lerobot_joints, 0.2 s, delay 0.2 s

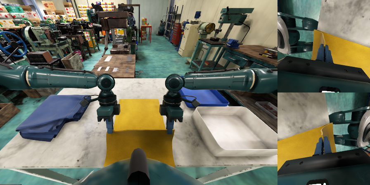R joints 99 39 -106 113 116 -85 -20, 317 -132 117, -42 0 -91, -91 0 42, 4. L joints 101 36 -109 112 118 -83 -20, 319 122 118, -42 0 -91, 91 0 -42, 3. Torso joints 361. Base. Head 0 40. Camera 114 0 498, 77 0 -64, 0 -100 0
{"right_j1.pos": 99.1, "right_j2.pos": 38.7, "right_j3.pos": -106.4, "right_j4.pos": 113.4, "right_j5.pos": 116.4, "right_j6.pos": -85.1, "right_j7.pos": -20.1, "right_grip.pos": 4, "left_j1.pos": 101.3, "left_j2.pos": 36.2, "left_j3.pos": -108.8, "left_j4.pos": 112.2, "left_j5.pos": 118.1, "left_j6.pos": -83.2, "left_j7.pos": -20.4, "left_grip.pos": 3, "t1.pos": 360.8, "forward.pos": 0.0, "left.pos": 0.0, "turn_left.pos": 0.0, "pan.pos": -0.1, "tilt.pos": 39.9}

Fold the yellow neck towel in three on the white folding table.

{"right_j1.pos": 96.0, "right_j2.pos": 36.2, "right_j3.pos": -108.5, "right_j4.pos": 106.2, "right_j5.pos": 116.2, "right_j6.pos": -85.0, "right_j7.pos": -25.3, "right_grip.pos": 6, "left_j1.pos": 97.3, "left_j2.pos": 34.2, "left_j3.pos": -109.8, "left_j4.pos": 105.4, "left_j5.pos": 117.4, "left_j6.pos": -84.0, "left_j7.pos": -25.3, "left_grip.pos": 0, "t1.pos": 360.7, "forward.pos": 0.0, "left.pos": 0.0, "turn_left.pos": 0.0, "pan.pos": 0.1, "tilt.pos": 39.9}
